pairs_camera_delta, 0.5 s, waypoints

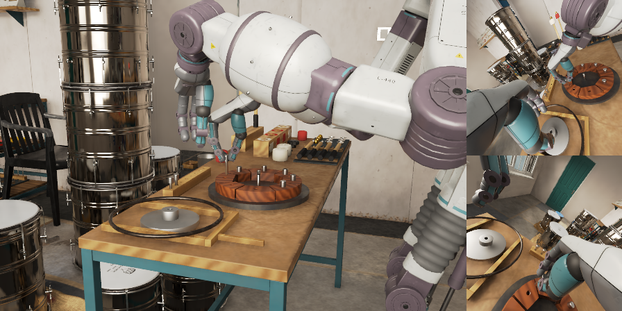R -17 -3 1212, -1 98 22, -94 -8 32, 4, tips 22 44 152, 34 67 155, 8 70 154. L -81 -43 987, 0 97 22, 33 21 -92, 50, tips 21 -23 153, 29 -93 154, 6 -93 154. Camera 390, 1 -98 -22

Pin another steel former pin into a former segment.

R: position x=+67 y=+17 z=-34 rotation rx=+0.1 ry=+0.1 rz=-0.3 grip=-4 thumb thumb_x=+1 thumb_y=+12 thumb_z=-4 index index_x=-1 index_y=-5 index_z=-2 middle middle_x=+0 middle_y=-7 middle_z=-3 | L: position x=+0 y=+0 z=+0 grip=+1 thumb thumb_x=+0 thumb_y=+0 thumb_z=+0 index index_x=+0 index_y=+1 index_z=+0 middle middle_x=+0 middle_y=+0 middle_z=+0
